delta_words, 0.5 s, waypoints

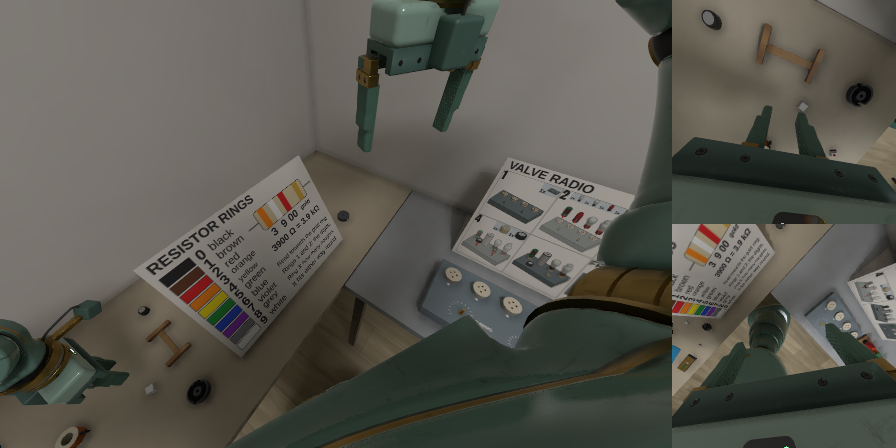R 91 145 280, 0 100 0, 91 0 41, 110. L -435 520 58, 3 100 5, 89 0 -46, 34. Base. Camera 607, 0 77 64, 100 0 0

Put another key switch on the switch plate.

R up 1 tipaway 0 L right 15 down 3 away 195 tipnear 2 ccw 5 tipleft 1 B500500500
